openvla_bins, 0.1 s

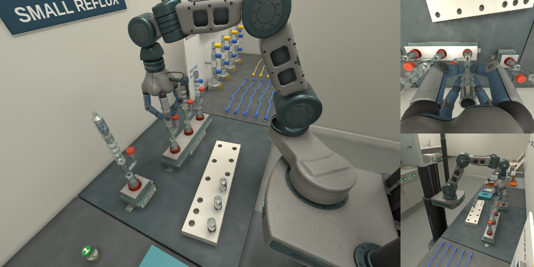R -120 -72 634, 8 75 66, -94 27 -20, 21, tips 0 -19 158, 20 0 158, 0 20 158, -20 0 157. Base. Camera 604, -7 -75 -66

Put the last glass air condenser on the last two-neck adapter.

128 129 129 128 128 128 9 128 128 128 128 128 128 128 128 128 128 128 128 128 128 128
